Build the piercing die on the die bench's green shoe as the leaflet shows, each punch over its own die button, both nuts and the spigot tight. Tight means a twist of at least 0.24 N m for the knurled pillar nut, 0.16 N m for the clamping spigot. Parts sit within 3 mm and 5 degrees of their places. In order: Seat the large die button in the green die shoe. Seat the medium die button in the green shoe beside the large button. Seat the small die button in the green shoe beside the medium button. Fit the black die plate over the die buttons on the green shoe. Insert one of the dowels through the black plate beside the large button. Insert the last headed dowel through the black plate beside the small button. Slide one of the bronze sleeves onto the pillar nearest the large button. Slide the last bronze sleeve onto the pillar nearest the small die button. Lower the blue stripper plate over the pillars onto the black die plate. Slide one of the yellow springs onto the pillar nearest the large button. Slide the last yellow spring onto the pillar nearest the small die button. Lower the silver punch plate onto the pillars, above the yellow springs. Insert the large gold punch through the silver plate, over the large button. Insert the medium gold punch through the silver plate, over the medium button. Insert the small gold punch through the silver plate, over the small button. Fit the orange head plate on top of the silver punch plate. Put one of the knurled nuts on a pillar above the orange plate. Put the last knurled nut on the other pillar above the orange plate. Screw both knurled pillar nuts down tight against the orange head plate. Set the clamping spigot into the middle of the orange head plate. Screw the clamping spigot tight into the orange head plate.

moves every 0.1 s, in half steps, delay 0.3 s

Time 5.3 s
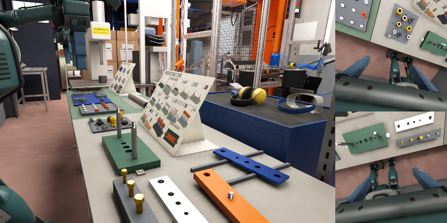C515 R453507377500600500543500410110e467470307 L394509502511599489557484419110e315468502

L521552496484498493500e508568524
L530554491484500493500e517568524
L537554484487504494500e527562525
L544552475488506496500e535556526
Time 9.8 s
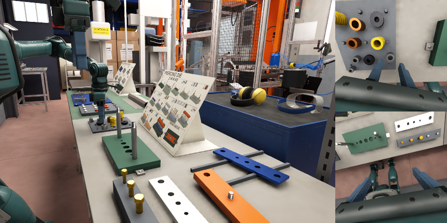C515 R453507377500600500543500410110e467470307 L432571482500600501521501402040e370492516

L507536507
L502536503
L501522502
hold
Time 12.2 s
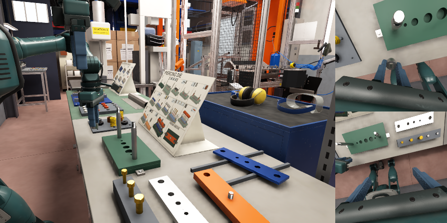C515 R453507377500600500543500410110e467470307 L438564442500600502495502400025e397486503

L600496441499518498500e559518421
L601498447499516498500e552518421
L588514455499516498500
L567530468499516498500
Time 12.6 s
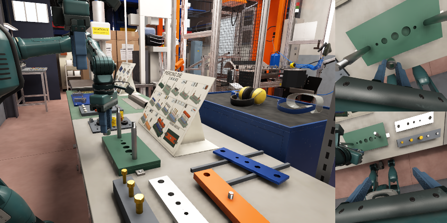C515 R453507377500600500543499410110e467470307 L456563426500600502482502402025e414488486

L540542485499512498500
L517540497
L504526502
L502510503
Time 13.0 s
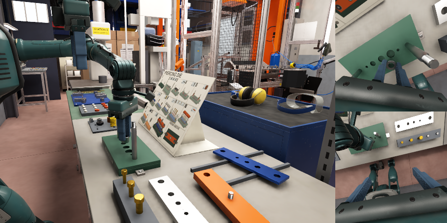C515 R453507377500600500543500410110e467470307 L472567417500600501471501404025e423493471

hold
hold
hold
L501504502
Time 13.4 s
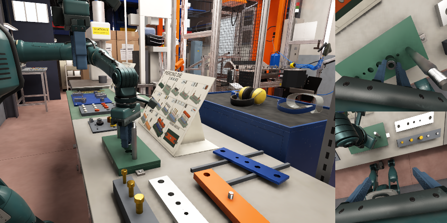C515 R453507377500600500543500410110e467470307 L473572417500600501470501405025e424497469

L502508503
L502510503
L502510503
L502510503
L501510502
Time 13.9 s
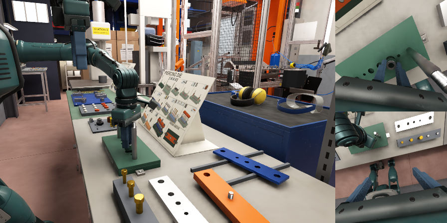C515 R453507377500600500543500410110e467470307 L473573417500600501470501405025e424497470

L500510500
L500510500
L500512500
L500510500
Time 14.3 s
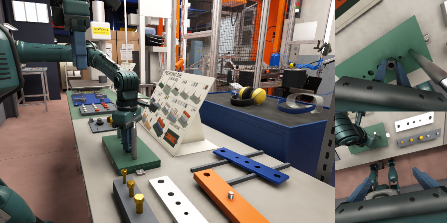C515 R453507377500600500543500410110e467470307 L473575418500600501470501405025e424499470

L500506500
hold
hold
L500502500500500500512
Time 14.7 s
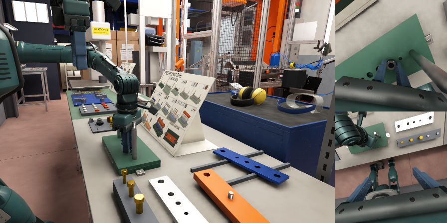C515 R453507377500600500543500410110e467470307 L473577418500600501470501405025e424500469

hold
L500502500
hold
L500490500
L500474500e498478501
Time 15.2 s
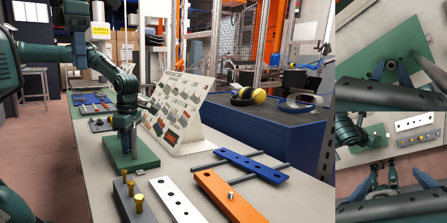C515 R453507377500600500543500410110e467470307 L473577418500600501470501405037e424500469

L500462512500502500500
L504460533500504500500
L508468563500508500500
L512480591500508500500
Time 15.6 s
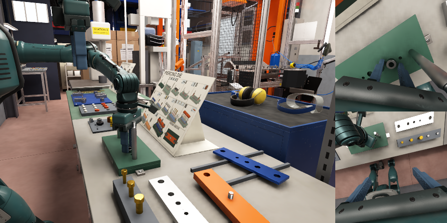C515 R453507377500600500543500410110e467470307 L473575418500600501470501405037e424498469

L512490608500510500500
L517494614500510500500e469492552
L514494614500510500500e468492548
L511492613500508500500
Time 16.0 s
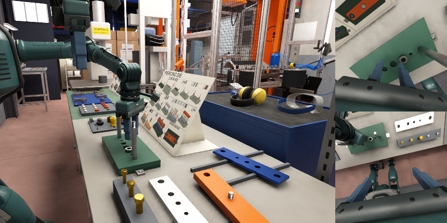C515 R453507377500600500543500410110e467470307 L475569430500600501465501406037e420495477

L502492614501510502500
L491494611501510502500
L476494609502510499500
L459494608502512499500e441494557
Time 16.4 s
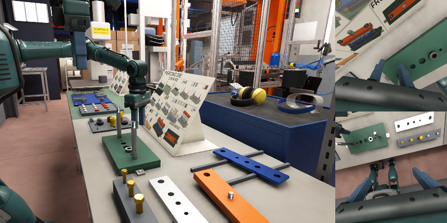C515 R453506377500600500543500410110e467470307 L477567454500600501459501409037e413494488

L441492595500512500500e428484559
L427492583500510500500
L412494571500510500500
L401494561501510502500
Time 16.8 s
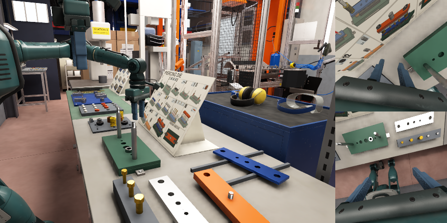C515 R453507377500600500543500410110e467470307 L472566477500600501452501412037e403494500

L396496553501510502500
L396496545501510502500e396494536
L394494542499510503500e393496529
L391494541498510501500e386500521
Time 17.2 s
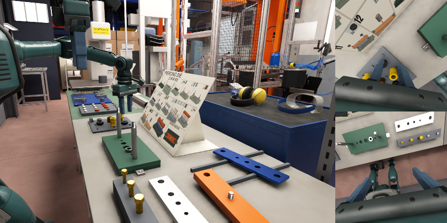C515 R453507377500600500543500410110e467470307 L454564492500600501445501416037e384492511

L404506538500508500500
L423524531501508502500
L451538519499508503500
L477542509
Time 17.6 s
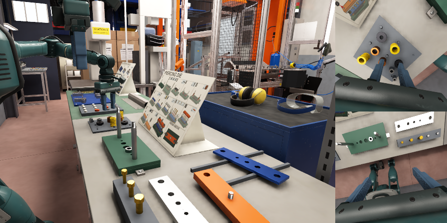C515 R453507377500600500543500410110e467470307 L432563501500600501439500421037e361492518

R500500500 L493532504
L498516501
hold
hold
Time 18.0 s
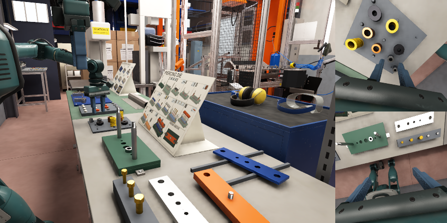C515 R453507377500600500543500410110e467470307 L420570506499600501435500424037e349495519

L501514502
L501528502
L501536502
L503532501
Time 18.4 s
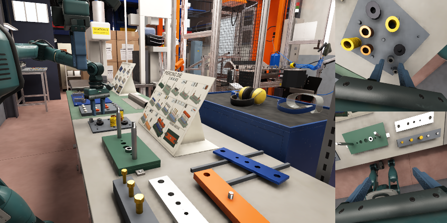C515 R453507377500600500543500410110e467470307 L420572506499600501435500424037e349496519

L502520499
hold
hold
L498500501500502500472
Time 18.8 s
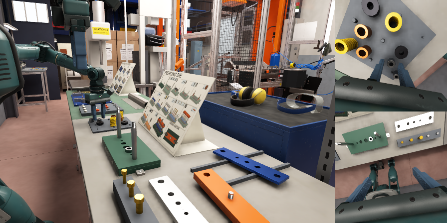C515 R453507377500600500543500410110e467470307 L420578506499600501435500424037e351498519

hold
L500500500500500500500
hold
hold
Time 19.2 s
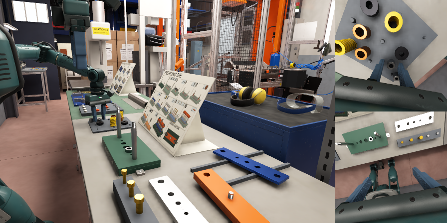C515 R453507377500600500543500410110e467470307 L420579506499600501435500424033e351498519

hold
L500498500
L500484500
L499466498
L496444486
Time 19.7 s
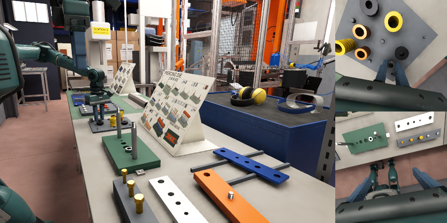C515 R453507377500600500543500410110e467470307 L420579506499600501435500424021e351498519

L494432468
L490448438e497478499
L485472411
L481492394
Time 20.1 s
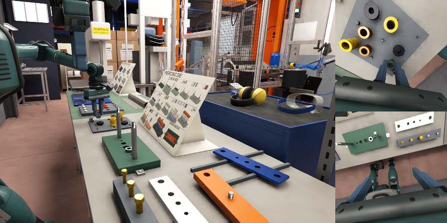C515 R453507377500600500543500410110e467470307 L420571504499600501435500424021e350497519

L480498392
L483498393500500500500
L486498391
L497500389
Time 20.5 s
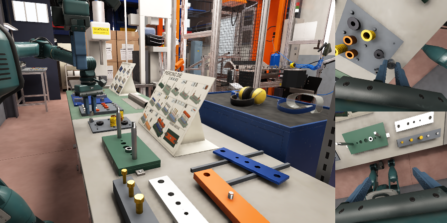C515 R453507377500600500543500410110e467470307 L417565485499600501435500424021e351493519

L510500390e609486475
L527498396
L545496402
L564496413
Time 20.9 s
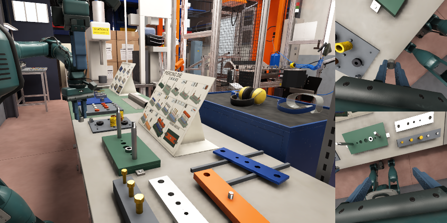C515 R452507377500600500543500410110e467470307 L416565462500600502435501424021e365493517

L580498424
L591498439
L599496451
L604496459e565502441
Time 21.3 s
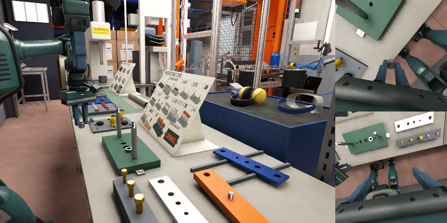C515 R453506377500600500543500410110e467470307 L427564443499600502435501424021e390491508

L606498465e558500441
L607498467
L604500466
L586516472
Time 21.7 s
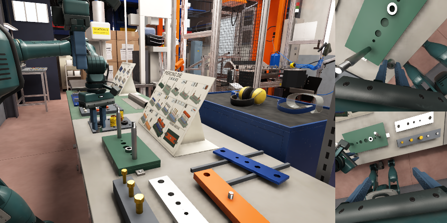C515 R453506377500600500543499410110e467470307 L447564432499600501435500424021e407492495

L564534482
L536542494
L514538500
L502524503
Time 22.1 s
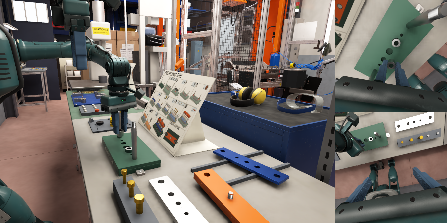C515 R453507377500600500543500410110e467470307 L466566426499600501435501424021e418494482

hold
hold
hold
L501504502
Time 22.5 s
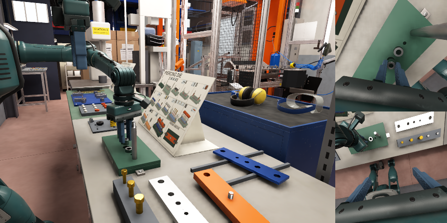C515 R453507377500600500543500410110e467470307 L469572425500600501435501424021e420499478

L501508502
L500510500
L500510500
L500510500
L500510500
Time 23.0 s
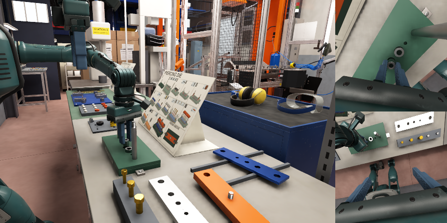C515 R453507377500600500543500410110e467470307 L470573426500600501435501424021e420500478

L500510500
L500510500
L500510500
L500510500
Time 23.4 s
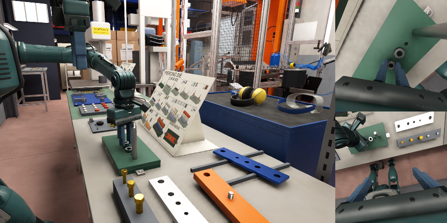C515 R453507377500600500543500410110e467470307 L469575426500600502435501424021e420501478

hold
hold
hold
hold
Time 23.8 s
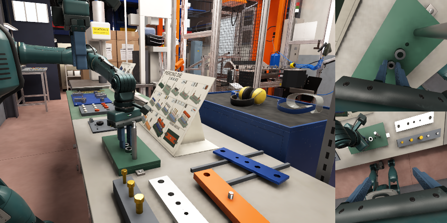C515 R453507377500600500543500410110e467470307 L469577426500600502435501424021e420502478

L498502501500500500512
hold
L500502500
Le502492496
L500490500
L500474500
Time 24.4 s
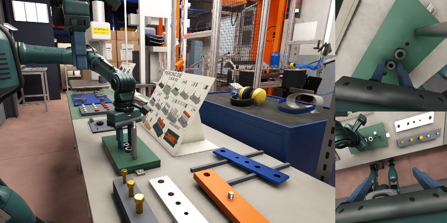C515 R453507377500600500543500410110e467470307 L469578426500600502435501424033e420502478

L500448500
L501418502
L500398500
L500390500e492438503
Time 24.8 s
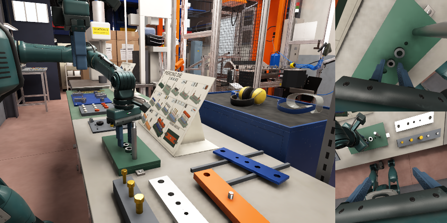C515 R453507377500600500543500410110e467470307 L469574426500600502435501424033e420500478

L494392509
L483396522
L468416543
L453446564
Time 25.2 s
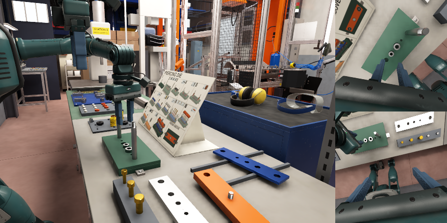C515 R453507377500600500543500410110e467470307 L470553426500600501435501424033e419490479

L442480581e438488574
L439508587e430500576
L437526588e424514575
L437534588e419522571
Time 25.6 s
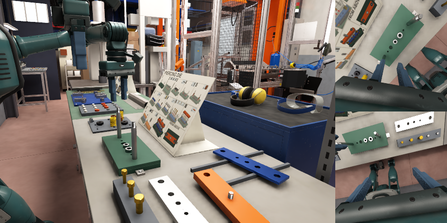C515 R453506377500600500543500410110e467470307 L462538436500600501435501424033e411481488

L437534588e415522564
L437534588e411522557
L439534587e408522550
L439534587e406522542
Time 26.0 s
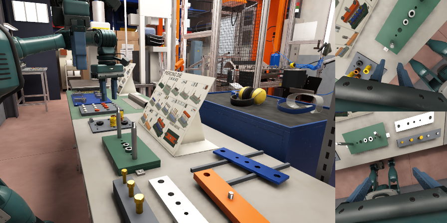C515 R453507377500600500543500410110e467470307 L448543455500600501435501424033e396483503

L438532586
L436532587
L437532588
L437534588
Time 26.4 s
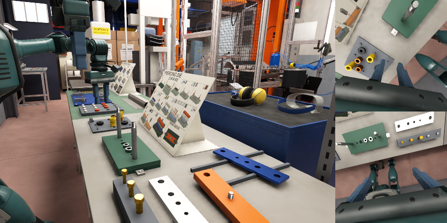C515 R453507377500600500543500410110e467470307 L435550473500600501435500424033e376488514

L439534587
L439534587
L445538579
L456550562
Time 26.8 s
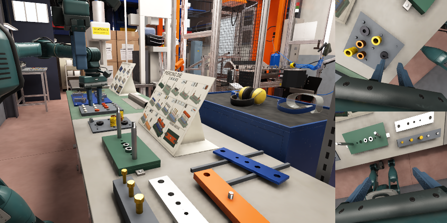C515 R453507377500600500543500410110e467470307 L421557491500600501435500424033e355494519

L472554538
L487550517500500500500
L498534504
L500516500
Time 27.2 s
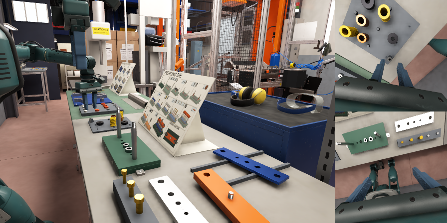C515 R452506377500600500543500410110e467470307 L410566506499600501435500424033e338498518

hold
hold
hold
L501512502
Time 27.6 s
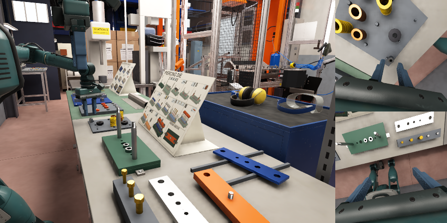C515 R453507377500600500543500410110e467470307 L409572507499600501435500424033e337500517

L501528502
L500536500
L501532497e511500503
L502518499
hold
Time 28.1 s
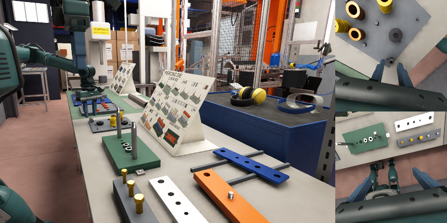C515 R453507377500600500543500410110e467470307 L409576508499600501435500424033e338500517

hold
L500500500500500500474
hold
hold
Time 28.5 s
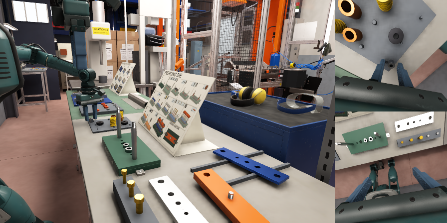C515 R453507377500600500543500410110e467470307 L409579507499600501435500424033e339500518

hold
L498498501
L498484501
L501466497
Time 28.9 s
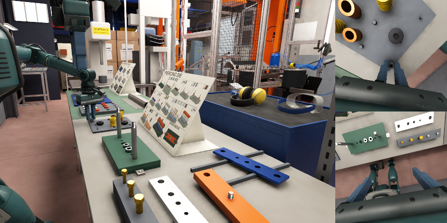C515 R453507377500600500543500410110e467470307 L409579507499600501435500424017e339500518

L509450480
L517444459
L529448433
L535454412e561482504
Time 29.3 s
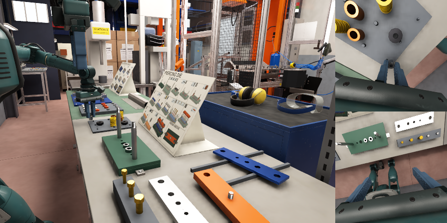C515 R453507377500600500543500410110e467470307 L409574507499600501435500424017e338500518

L539458403e579480503
L543458403e584474500
L544460404e590476494
L546460408
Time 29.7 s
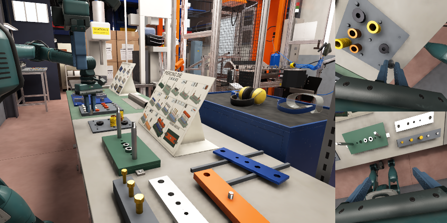C515 R453507377500600500543500410110e467470307 L416564492500600501435501424017e345497518

L552458409
L558458412
L565458415
L568458420
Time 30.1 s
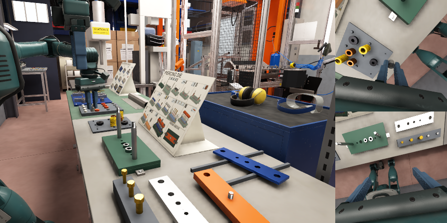C515 R452506377500600500543500410110e467471307 L426555472500600501435500424017e364492517

L573458424500500500500e596470446
L577460427e590470440
L581464429e584478434
L580478432e576490432
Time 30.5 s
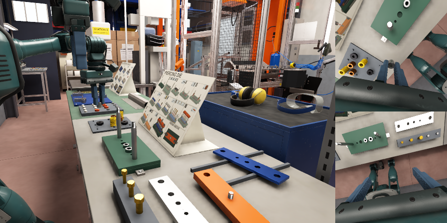C515 R453507377500600500543500410110e467471307 L440546455499600501435500424017e386487509

L576506437e569504434
L565542446e559522443
L546580464e541542463
L524602483e527554479
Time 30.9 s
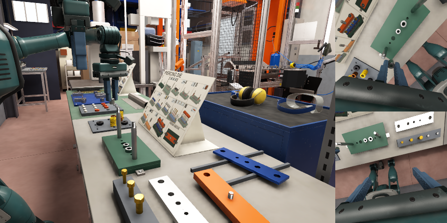C515 R453507377500600500543500410110e467470307 L457540440499600501435500424017e404482496

L510610496e511556495
L503606501e506552499
L499580503e505538497
L498552501
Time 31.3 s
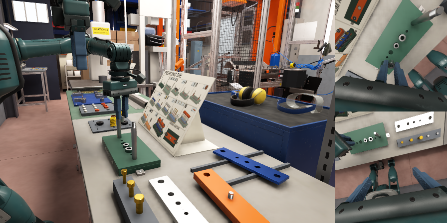C515 R453507377500600500543500410110e467470307 L465557433499600501435501424017e414489486

L500526500
hold
hold
hold
